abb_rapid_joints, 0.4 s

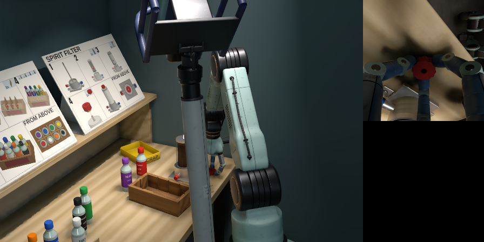R joints 21 24 108 6 39 -165, 414 -168 17, 0 0 -100, -76 65 1, 27, tips 0 -21 146, 19 10 146, -19 11 145. Torso joints 230. Base. Camera -851 728 871, 79 -47 -38, -52 -86 -1
MoveAbsJ [21.1,24.1,108.4,5.7,38.8,-164.8], vmax, fine, tool0;
g_MoveTo 27.2;
Set_thumb [0.0,-21.0,146.2];
Set_index [19.4,10.4,145.9];
Set_middle [-18.6,11.4,145.5];
Set_torso [230.0];
Set_base [0.0,0.0,0.0];

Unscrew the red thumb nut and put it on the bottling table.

MoveAbsJ [21.1,24.1,108.5,5.7,38.8,-164.3], vmax, fine, tool0;
g_MoveTo 31.4;
Set_thumb [0.0,-24.4,146.4];
Set_index [22.8,11.7,146.0];
Set_middle [-21.0,13.6,145.6];
Set_base [-0.1,0.1,0.0];
